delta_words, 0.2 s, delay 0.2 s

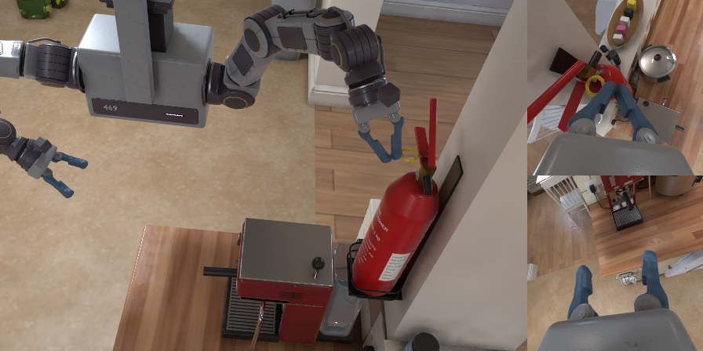R -345 942 796, 83 54 -12, -14 1 -99, 72. L 256 615 606, 40 68 -61, -90 43 -11, 0. Base. Camera 2200, 6 75 66, 100 -8 0

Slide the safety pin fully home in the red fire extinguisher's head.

R right 1 L left 5 up 1 tipaway 0 open 1 B500500500
